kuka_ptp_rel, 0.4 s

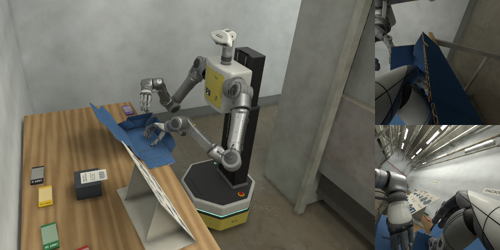R joints 22 20 -12 133 65 -64 -14, 542 -25 156, 28 65 -71, 27 65 71, 28, tips 15 30 134, 24 74 135, 6 74 135, -11 75 131. L joints 25 43 -42 133 31 -57 -26, 563 94 19, 64 -4 -77, -6 99 -10, 59, tips 13 -14 134, 25 -89 135, 7 -89 135, -11 -90 132. Torso joints 603. Base. Camera 1030 1543 1009, -38 -78 -50, -91 41 5

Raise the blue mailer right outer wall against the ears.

R: PTP_REL {A1 -1.02, A2 4.72, A3 6.06, A4 0.01, A5 8.34, A6 -0.60, A7 -2.20}
R: GRIP(29.6)
R: SET_thumb({thumb_x 0.4, thumb_y -0.9, thumb_z 0.4})
L: GRIP(57.3)
L: SET_thumb({thumb_x 0.1, thumb_y 1.1, thumb_z 0.1})
